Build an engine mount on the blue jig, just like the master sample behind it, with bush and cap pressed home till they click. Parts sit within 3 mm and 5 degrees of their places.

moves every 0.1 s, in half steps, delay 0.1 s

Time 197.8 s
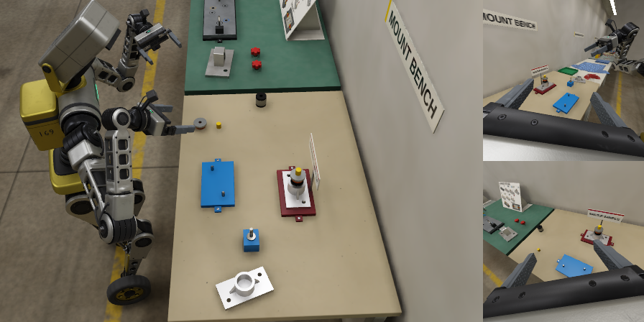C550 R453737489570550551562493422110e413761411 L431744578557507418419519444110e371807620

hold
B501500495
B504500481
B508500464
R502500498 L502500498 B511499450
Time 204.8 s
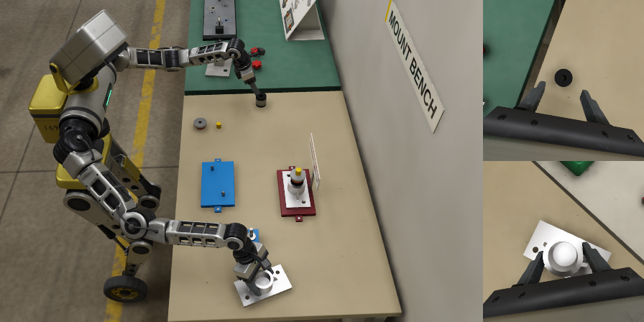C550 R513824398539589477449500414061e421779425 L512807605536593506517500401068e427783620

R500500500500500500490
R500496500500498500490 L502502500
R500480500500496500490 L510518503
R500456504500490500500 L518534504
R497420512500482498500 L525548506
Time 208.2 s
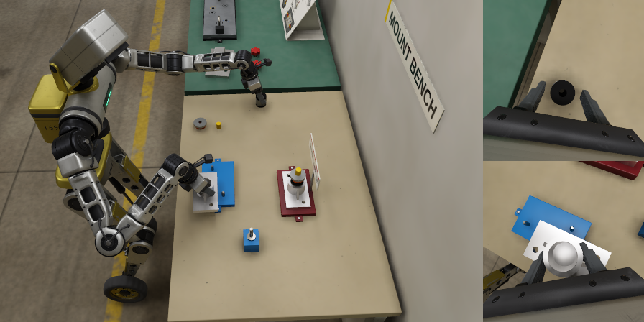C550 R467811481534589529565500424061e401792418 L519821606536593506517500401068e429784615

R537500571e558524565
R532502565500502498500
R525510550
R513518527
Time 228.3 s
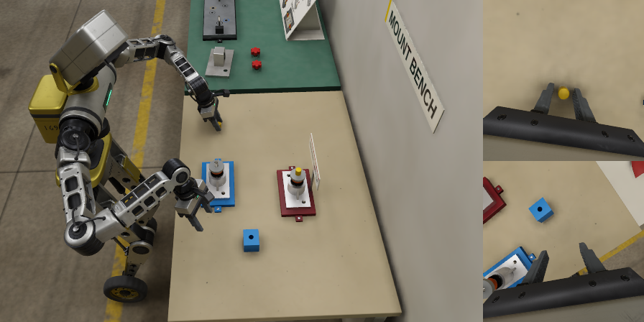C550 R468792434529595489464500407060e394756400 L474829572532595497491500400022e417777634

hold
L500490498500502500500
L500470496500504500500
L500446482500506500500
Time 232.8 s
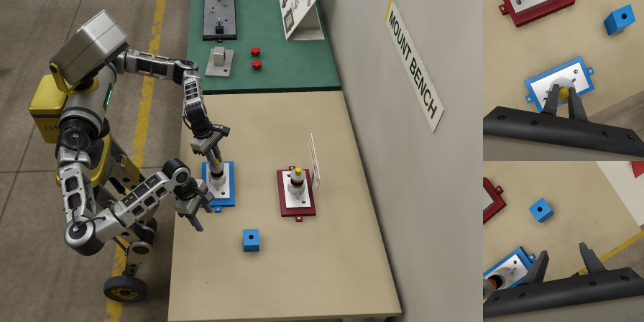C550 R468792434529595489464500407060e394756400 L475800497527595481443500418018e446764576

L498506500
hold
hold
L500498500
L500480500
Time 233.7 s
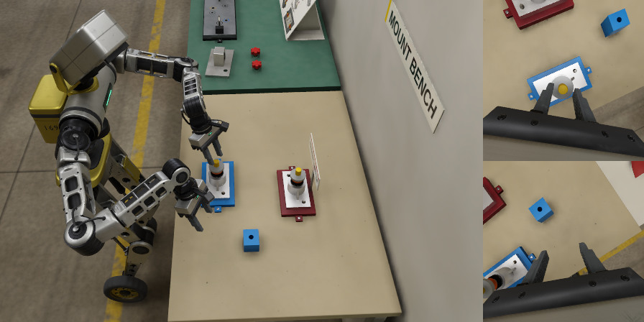C550 R468792434529595489464500407060e394756400 L473792499527594481443500418037e447760579

L447464571
L443476578e498482579
L445480574e495460577
L457486554e494466561
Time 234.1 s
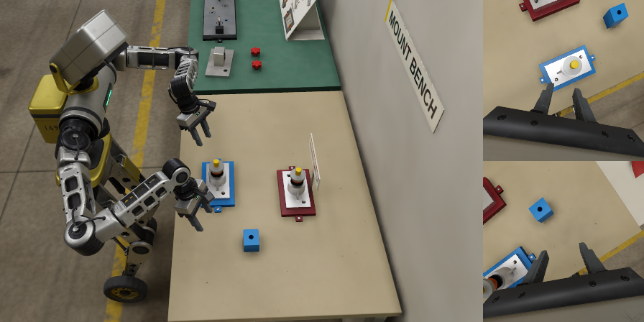C550 R468792434529595489464500407060e394756400 L463785513527594481443500418037e446758591

L471492537
L486498517
hold
L500500500
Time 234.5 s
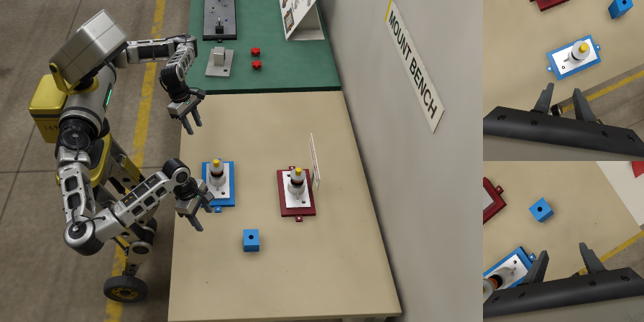C550 R468792434529595489464500407060e394756400 L457782521527594481443500418037e445753600

hold
hold
hold
hold
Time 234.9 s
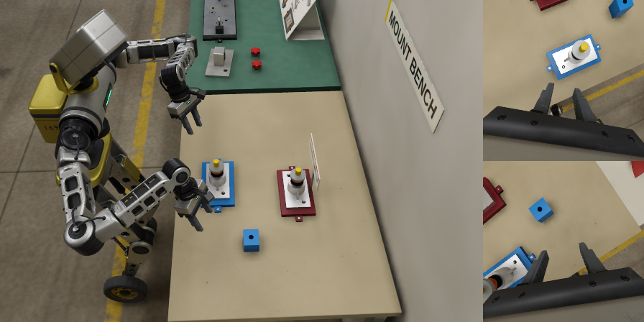C550 R468792434529595489464500407060e394756400 L457782521527595481443500418037e445753600

hold
hold
hold
hold
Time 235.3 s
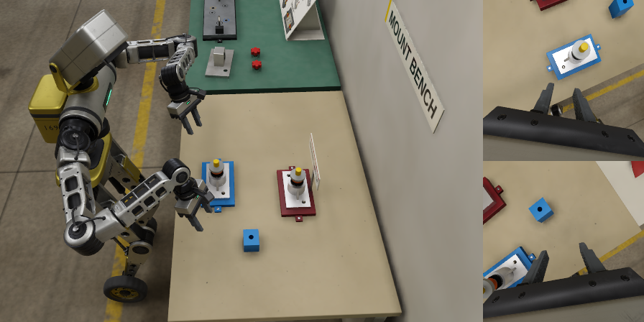C550 R468792434529595489464500407060e394756400 L457782521527595481443500418037e445753600

done
